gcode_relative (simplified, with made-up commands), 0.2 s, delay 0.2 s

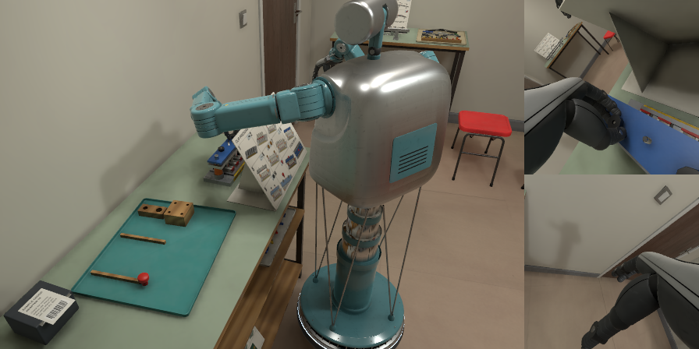R 515 -180 242, 0 0 -100, 100 0 0, 96, tips 15 -12 123, 21 106 124, 4 106 125. L 509 280 120, 0 0 -100, -26 96 0, 17, tips 17 -32 124, 24 -64 125, 6 -63 124. Base. Camera -795 865 898, 72 -40 -57, -50 -86 -3

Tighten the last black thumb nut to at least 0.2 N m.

T2 G91 G1 X-0.6 Y-0.5 Z0.2 A0.0 B0.1 C-22.5 S1.9
T2 M100 (thumb) -2.0 5.2 2.0
T2 M100 (index) 0.5 -2.3 1.1
T2 M100 (middle) 0.6 -2.8 1.4
